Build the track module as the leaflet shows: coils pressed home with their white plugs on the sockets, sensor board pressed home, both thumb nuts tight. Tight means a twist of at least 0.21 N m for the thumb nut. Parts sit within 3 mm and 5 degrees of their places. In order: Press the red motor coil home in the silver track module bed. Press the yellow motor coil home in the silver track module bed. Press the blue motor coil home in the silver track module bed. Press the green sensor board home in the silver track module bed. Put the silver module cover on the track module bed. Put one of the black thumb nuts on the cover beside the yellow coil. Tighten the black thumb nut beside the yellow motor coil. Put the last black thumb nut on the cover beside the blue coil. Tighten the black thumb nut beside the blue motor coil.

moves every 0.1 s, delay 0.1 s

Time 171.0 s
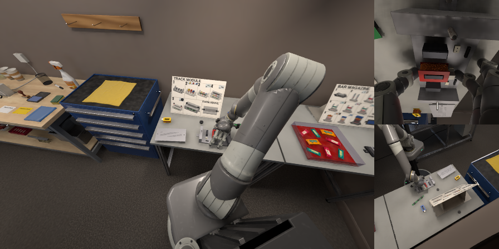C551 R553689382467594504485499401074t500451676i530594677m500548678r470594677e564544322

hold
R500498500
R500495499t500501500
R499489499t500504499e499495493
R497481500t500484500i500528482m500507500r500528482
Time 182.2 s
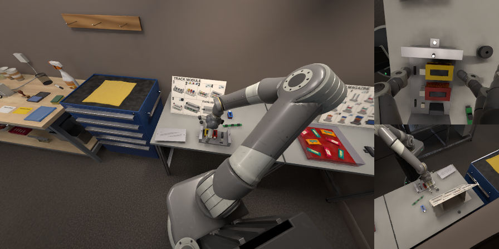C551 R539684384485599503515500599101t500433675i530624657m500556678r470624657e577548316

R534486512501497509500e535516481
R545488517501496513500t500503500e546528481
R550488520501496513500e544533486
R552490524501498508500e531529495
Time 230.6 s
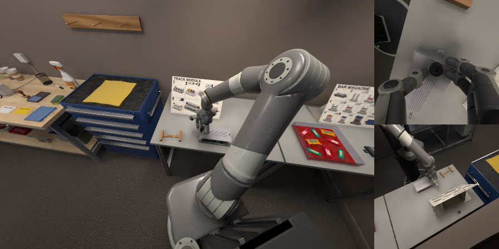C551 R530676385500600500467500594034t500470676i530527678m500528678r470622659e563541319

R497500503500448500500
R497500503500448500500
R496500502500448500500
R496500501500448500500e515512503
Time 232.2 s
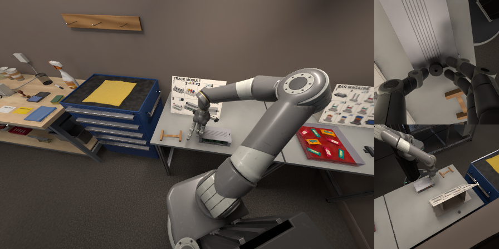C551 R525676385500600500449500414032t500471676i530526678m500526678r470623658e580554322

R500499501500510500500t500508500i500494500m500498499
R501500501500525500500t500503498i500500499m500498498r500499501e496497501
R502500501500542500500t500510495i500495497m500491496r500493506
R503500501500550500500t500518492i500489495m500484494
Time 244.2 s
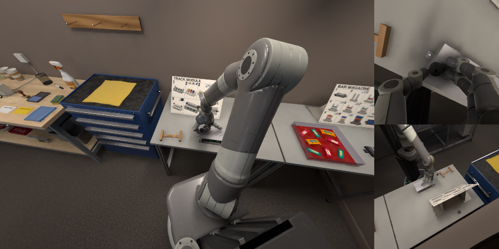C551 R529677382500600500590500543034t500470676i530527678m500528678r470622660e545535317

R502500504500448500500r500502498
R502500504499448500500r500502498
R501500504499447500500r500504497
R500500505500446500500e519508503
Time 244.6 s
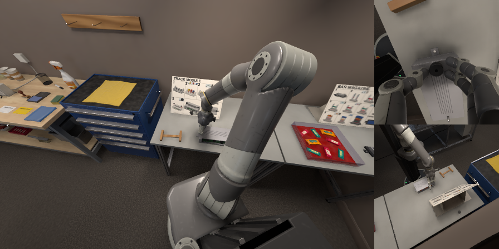C551 R530677384500600500531500595034t500470676i530527678m500528678r470622659e552537318

R499500504500446500500r500502498e520509503
R499500504500447500500
R498500504500448500500
R497500503500448500500
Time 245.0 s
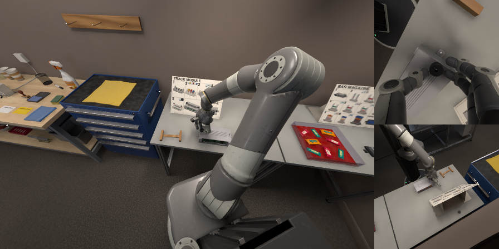C551 R530677386500600500450500587034t500470676i530527678m500528678r470625656e559540320

R496500503500448500500e517510504
R496500502500448500500e518511504
R496500501500448500500e516510504
R496500500500448500500e514510503
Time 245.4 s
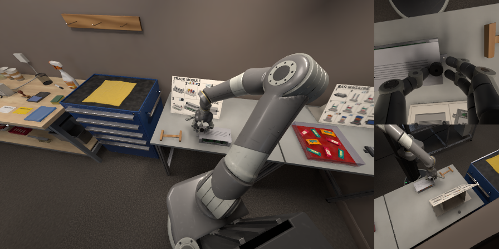C551 R528677387500600500403500524034t500470676i530527678m500528678r470625657e567544321

R496500499500448500500e513510503
R495501498500448500500e513510503
R496500498500449500500e513509502
R497500497500450500500e512509501
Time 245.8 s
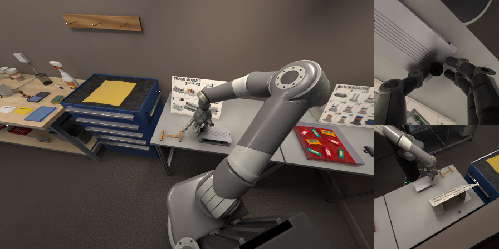C551 R526677386500600500416500446034t500470676i530527678m500528678r470625657e573549322

R498500497500458500500
R499500498500478500500
hold
R500500500500500500500
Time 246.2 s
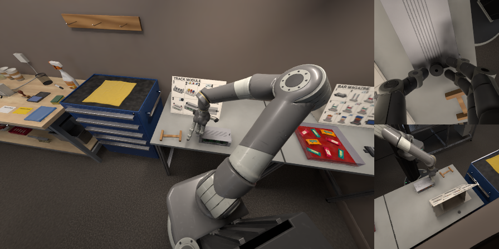C551 R526677385500600500451500413034t500470676i530527678m500528678r470625657e577551322

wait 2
R500500501500502500500t500507500i500493500m500494500
R500501501500504500500t500512500i500488500m500489500
R500501501500506500500t500512500i500489500m500489500
R500500501500510500500t500502499i500499499m500499500r500499501
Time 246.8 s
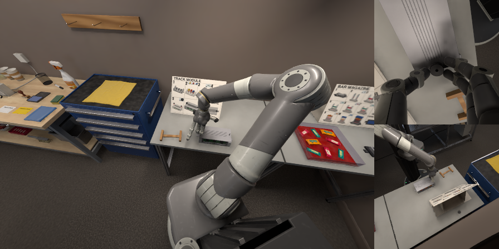C551 R526677385500600500448500414024t500475676i530522678m500523678r470625657e577551322

R501499501500526500500t500508496i500496497m500494497r500495505
R502500501500544500500t500516492i500491495m500487494r500493506e491493499
R503499501500552500500t500520491i500488495m500485494r500493506
R504499500499553500500r500492506
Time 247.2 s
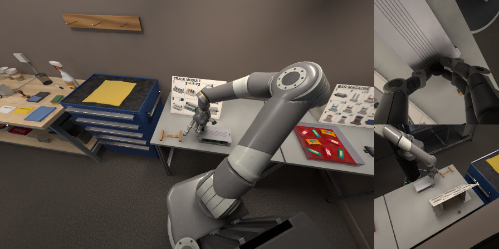C551 R526677386500600500419500441018t500478675i530515676m500520677r470621660e574549322

R504499498499553500500t500520492i500489497m500485495r500492506
R503498497500553500500r500492506e487490496
R502499496500553500500r500492505
R502499496500553500500i500490496r500492505
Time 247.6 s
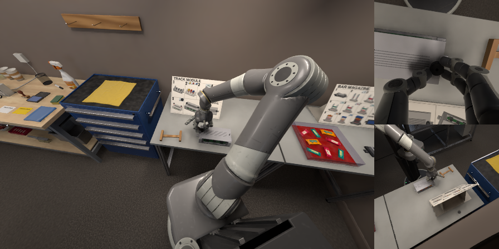C551 R528677387500600500402500518017t500479675i530514676m500519677r470612667e568545321

R501499496500553500500
R500499495500553500500r500494503e485492496
R500499495500553500500
R499499495500554500500r500496502
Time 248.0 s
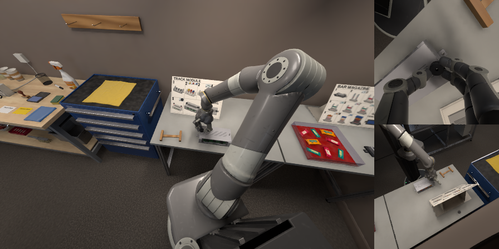C551 R530677386500600500445500584017t500479675i530514676m500519677r470603672e561541320

R498499495500555500500r500495502
R497499496500554500500
R496499497500553500500e484494498
R495499497500553500500r500497501e486495498
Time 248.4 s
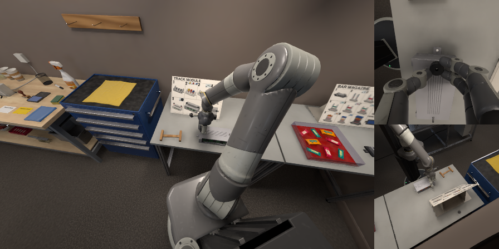C551 R531677384500600500525500597016t500479675i530514676m500519677r470597675e553537319

R495499498500553500500
R495499499501552500500
R495499500501552500500
R495499502500553500500
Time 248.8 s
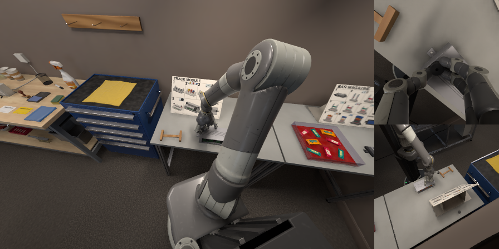C551 R530677382500600500587500549016t500479675i530514676m500519677r470594676e546535318

R496499503500553500500e487498500
R496499503501553500500e489498500
R497499504501553500500
R498499504500553500500
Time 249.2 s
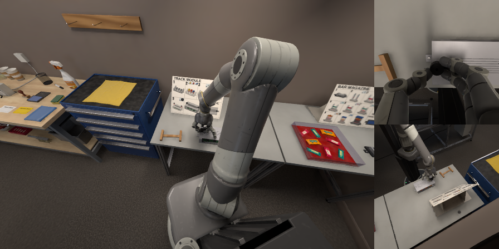C551 R527677381500600500596500470016t500479675i530514676m500519677r470594676e540534318

R499499504500553500500
R500499505500553500500
R501499505500552500500e490501501
R502500503501535499500e495500500
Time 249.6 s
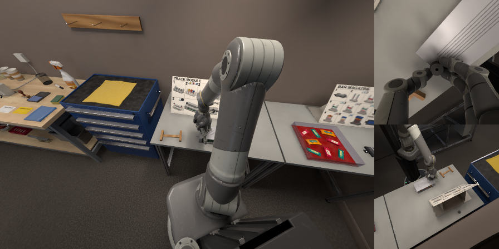C551 R525677383500600500545500411016t500479675i530514676m500519677r470594676e534534318

R503499501501514499500
R504499500500503500500
hold
hold
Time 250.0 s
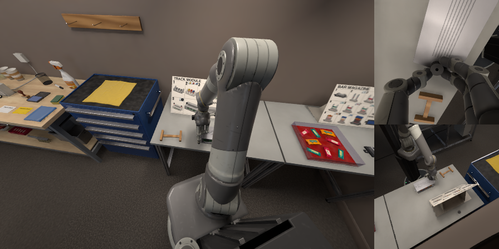C551 R525677384500600500515500401016t500479675i530514676m500519677r470594676e532534319

R503499499500498500500t500517493i500491496m500488495
R503500499500496500500t500507497i500496498m500495498
R504499499500495500500t500499500i500501500m500501500
R504499498500491500500t500498500i500502500m500502500
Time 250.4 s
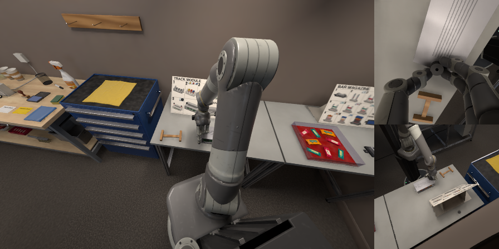C551 R525677383500600500518500402017t500479675i530515676m500519677r470594676e532534319

R504500497500474500500t500498500i500503500m500503500
R504500497500456500500t500497500i500504500m500504500
R504500497500448500500t500495500i500509501m500506500r500513494
R504500497500447500500t500494499i500508501r500517491
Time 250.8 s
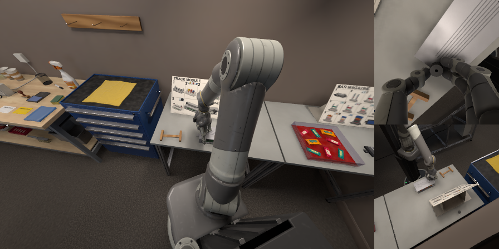C551 R526677383500600500554500416025t500475676i530518676m500523677r470594676e535534318

R504500498500448500500t500495500i500507501r500517490e515501498
R504500499500448500500t500498500m500501501r500516489e517502499
R504500500500448500500t500500501r500514490e516502500
R504500501500447500500t500501500r500510492
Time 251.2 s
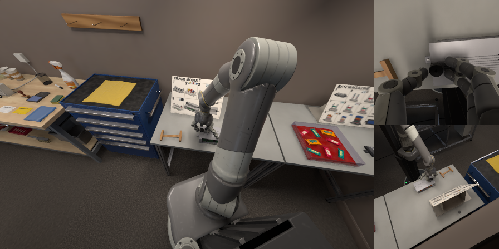C551 R528677382500600500598500481034t500469676i530526677m500527678r470614665e541534318

R504500502500448501500t500501500
R504500502500448501500
R503500502500448500500
R502500503500448500500e518506503
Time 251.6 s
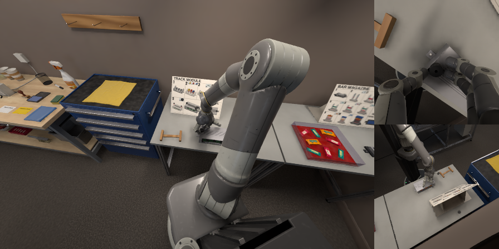C551 R530677383499600500581500559034t500470676i530527678m500527678r470624658e547535318

R501500505500447500500
R501500505500446500500
R499500504500446500500e518508503
R499500504500446500500e520509503
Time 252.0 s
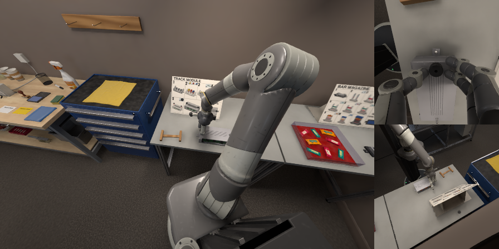C551 R530677385500600500512500599034t500470676i530527678m500527678r470624657e554538319

R499500504500446500500e518510504
R498500503500447500500e517510504
R497500503500448500500
R496500503500448500500
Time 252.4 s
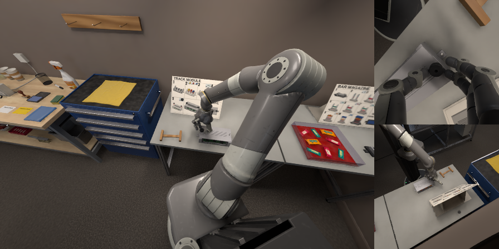C551 R529677386500600500434500575034t500470676i530527678m500527678r470624657e563542320

R496501502500448500500
R496501500500448500500e516510503
R496500499500448500500e516511503
R496500499500447500500e514510502
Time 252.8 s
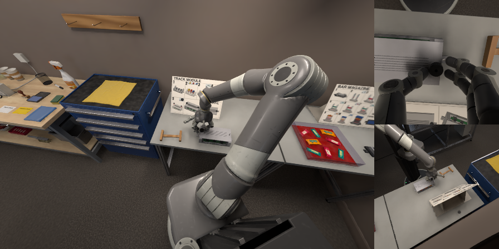C551 R527677387500600500400500505034t500470676i530527678m500527678r470624657e570546322

R496500498500448500500e512509502
R496500497500449500500e512508501
R497499497500451500500e511508501
R499500498500468500500
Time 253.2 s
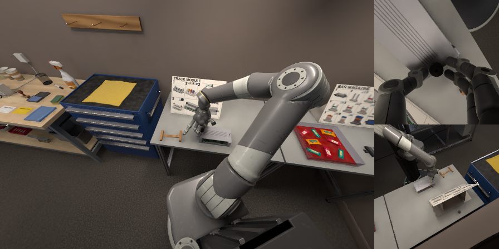C551 R526677386500600500428500431034t500470676i530527678m500527678r470624657e575550323

R499500499500488500500
hold
hold
R501500500500503500500t500502500i500499501m500497500
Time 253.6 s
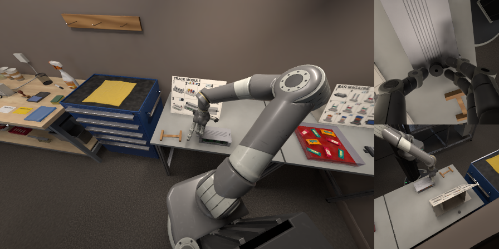C551 R525677385500600500451500413034t500470676i530527678m500527678r470624657e577552323

R501500500501505500500t500511500i500490501m500488500
R500500500500506500500t500512500i500489500m500488500
R500500501500509500500t500511500i500494500m500494500
R501501502500525500500t500502500i500498500m500497499e481487499
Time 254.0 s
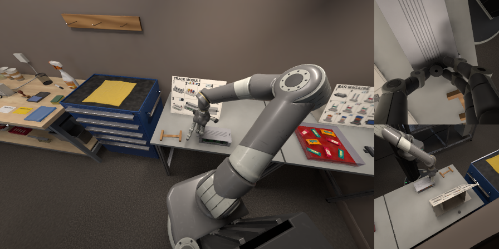C551 R526677385500600500446500416022t500476676i530520679m500521679r470624657e577551323

R502500502500543500500t500508496i500495498m500490496r500497502e467478498
R503500501500551500500t500515493i500488495m500483493r500493506
R505500501500554500500t500522490i500484493m500480492r500492506
R505499500500554500500i500488495r500492506
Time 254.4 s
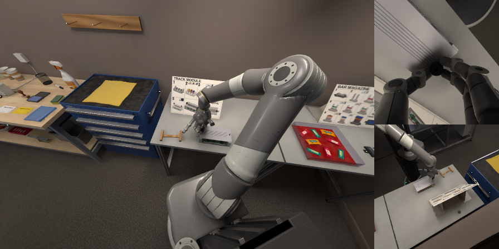C551 R527678386500600500410501457018t500477676i530514677m500519678r470621660e567545322

R505499499500554500500t500521491m500481493r500492506
R504499498500554500500t500521491r500492505
R504499497500554500500r500492505
R503499496500554500500r500492505e485493497
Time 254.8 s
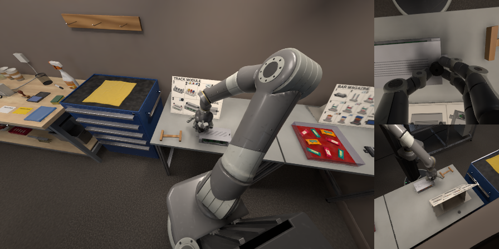C551 R529678387500600500407500538017t500479675i530513676m500519678r470611667e559541321

R502499496500554500500r500492505e486494496
R501499495500554500500r500492505e484493496
R500499495500554500500r500492504
R499499496500554500500
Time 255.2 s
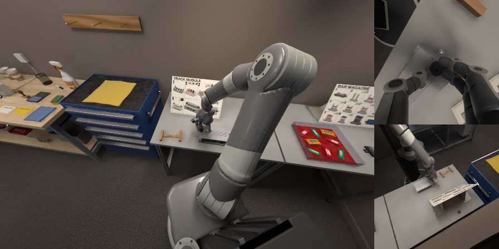C551 R530678385500600500465500594016t500479675i530513676m500519678r470601673e553538320

R498499496500554500500
R497499497500554500500m500481492r500498501
R497498497500554500500
R496498498500554500500e488497497
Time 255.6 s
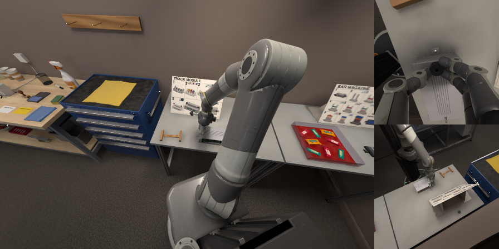C551 R530678383500600500546500589016t500479675i530513676m500518678r470596676e545535319

R496499499500554500500
R496498500501553500500
R496498501501548500500
R497499501501542500500
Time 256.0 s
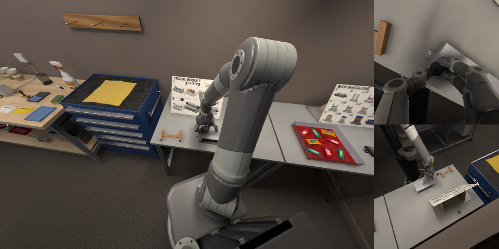C551 R529677382500600500596500527016t500479675i530513676m500518678r470595676e539534318

R497499502500539500500
R498498502500538500500
R498498503501539500500
R498498503501539500500
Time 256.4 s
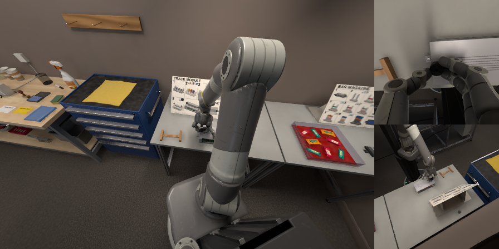C551 R527677381500600500594500467016t500479675i530513676m500518678r470595676e534533318

R499498503500539500500e494500501
R499499504500539500500
R500498504501539500500
R500498503501537500500
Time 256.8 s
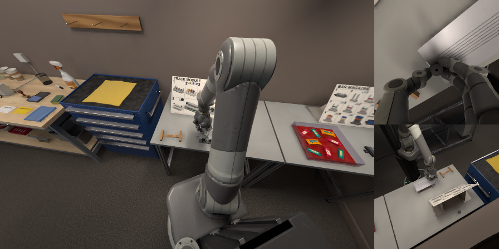C551 R526678382500600500560500420016t500479675i530513676m500518678r470595676e530534318

R501498502500523500500
R502498501500508500500
hold
hold
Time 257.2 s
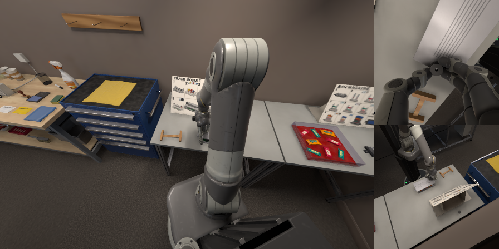C551 R525678383500600500530500404016t500479675i530513676m500518678r470595676e528534318

R502498500500500499500t500511496i500495498m500490497
R502498500500498499500t500501500i500499500m500499500
R503498500501496500500t500499500i500501500m500501500
R502495500501496500500t500498500i500503500m500502500
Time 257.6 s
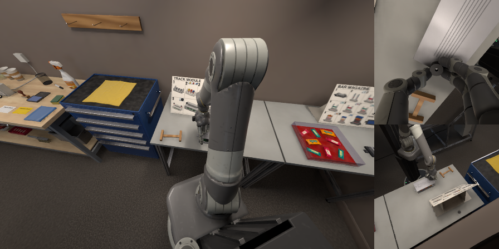C551 R525677383500600500532500405018t500478676i530513676m500519679r470595676e527534318

R502486500500497500500t500497499i500504499m500503499
R500475501500496500500t500493499i500511500m500508499r500508496
R496465504500486500500t500484499i500520501m500516499r500517491
R492460508500476500500t500478500i500526502m500522500r500522486
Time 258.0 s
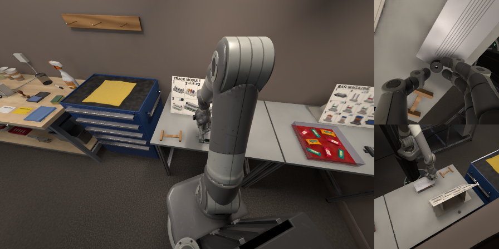C551 R526671383500600501538501407026t500474676i530518676m500523678r470597676e528531314

R490461511499474500500t500474500i500528501m500525500
R490465511499475500500t500472500i500528500m500526500r500513490
R492473510500480500500t500475500i500528500m500527500
R493481508500487500500t500475500i500524500m500524500r500505496
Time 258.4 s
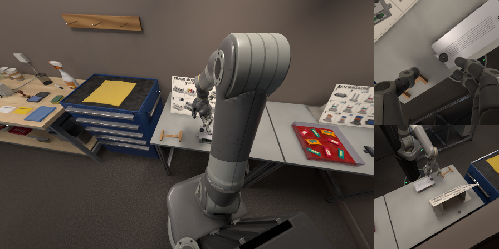C551 R522654387500600501569500427082t500447676i530551678m500552678r470619662e528529306

R496490505499494500500t500484500r500503498
R499497502t500490500
hold
Ri500501500
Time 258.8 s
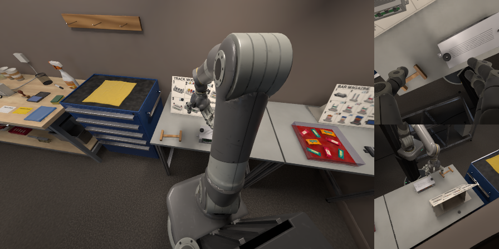C551 R520649390500600500577500436127t500424676i530574678m500575678r470625657e528528306

Ri500501500r500502498
B504500500
B515500500
B529500498
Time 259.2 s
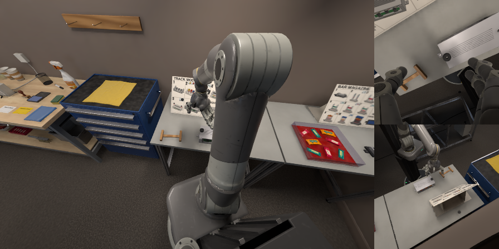C551 R520649390500600500577500436130t500422676i530575678m500575678r470623659e528528306

B541500495
B550499495
B557499495
B560499498
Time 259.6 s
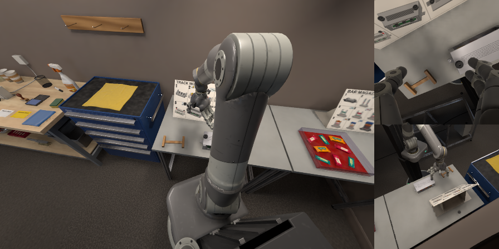C551 R520649390500600500577500436130t500422676i530575678m500575678r470623659e528528306

B560499499
B557499499
B550499500
B541499501
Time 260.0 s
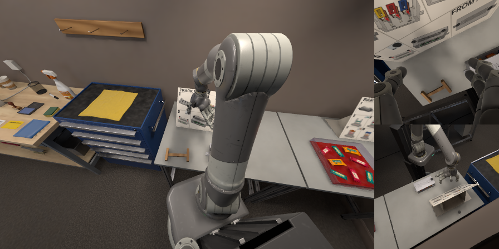C551 R520649390500600500577500436130t500422676i530575678m500575678r470623659e528528306

B529499501
B516500501
hold
hold
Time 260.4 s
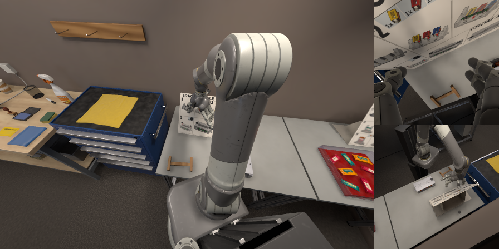C551 R520649389500600500577500436130t500422676i530575678m500575678r470623659e528528305

hold
hold
hold
hold
